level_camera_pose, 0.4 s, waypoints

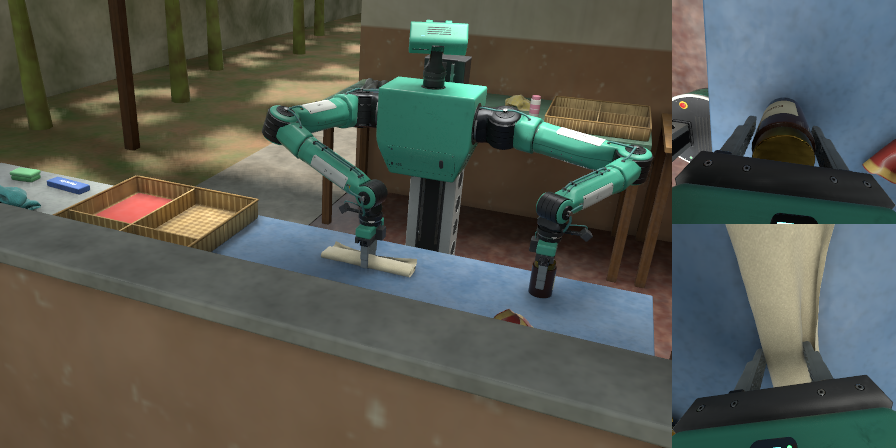R 117 885 1701, 0 100 0, 41 0 91, 51. L 587 855 1558, 0 100 0, -40 0 -92, 75. Base. Camera 903, 1 41 91, 100 -2 0
R529721675500600500541500591051 L647714640500600500460500408075 B500500500

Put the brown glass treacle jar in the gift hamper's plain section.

R529721675500600499540501592049 L647714640500600499460499408059 B500499500
